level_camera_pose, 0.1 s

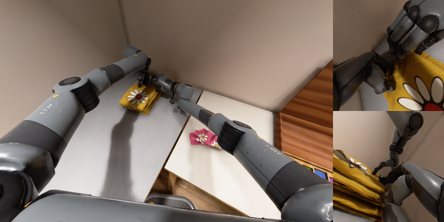R -70 514 612, -57 70 43, -56 -71 43, 49, tips 16 14 124, 26 79 125, 6 80 125, -15 79 121. L -158 523 644, -26 94 -21, -42 -31 -85, 40, tips 17 -19 123, 26 -75 124, 6 -77 124, -15 -72 121. Base. Camera 1371, 0 78 63, 100 0 0
R482629403443570543444429543049t500500500i500500500m500500500r500500500 L460631411474594479458469415040t500500500i500500500m500500500r500500500 B500500500

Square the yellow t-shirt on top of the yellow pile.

R481629404443570543444429542048m500501500r500501500 L460631410474594479458469415034t500497500i500504500m500505500r500501500
